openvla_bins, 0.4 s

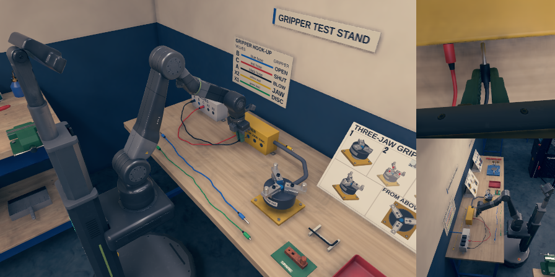R 159 0 1446, 18 72 67, 60 46 -66, 12. Base. Camera 1764, -2 -81 -59

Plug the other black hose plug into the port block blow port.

138 124 134 128 128 128 0 128 128 128
